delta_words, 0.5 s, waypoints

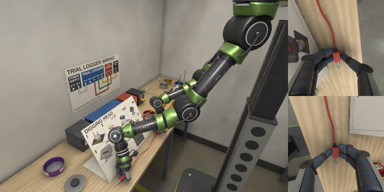R 124 746 881, -14 98 14, -85 -19 49, 13, tips 0 -17 145, 12 14 147, -12 14 147. L -80 748 531, -7 100 0, 62 5 -79, 14, tips 0 18 146, 12 -15 147, -12 -11 147. Base. Camera 766, 2 47 88, 100 -4 0

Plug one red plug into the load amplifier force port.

R down 1 ccw 1 close 13t500524488i500480490m500481490 L down 1 away 1 tipaway 1 close 14t500468483i500525488m500523487 B500500500
